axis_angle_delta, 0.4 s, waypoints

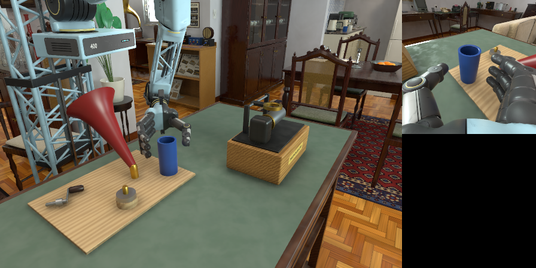R 532 -227 83, 49 -83 -26, -86 -50 -2, 93, tips 0 -60 176, 30 56 178, 0 56 178, -30 56 178. Base. Camera 863 -894 446, -28 87 -41, 95 31 -1

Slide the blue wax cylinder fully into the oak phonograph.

position: 1.8 -3.1 -0.9; rotation: 0.51 0.61 -0.61 0.5; gripper: 6.7; thumb: 0.0 1.0 0.0; index: 0.0 -1.9 0.0; middle: 0.0 -1.9 0.0; ring: 0.0 -1.9 0.0
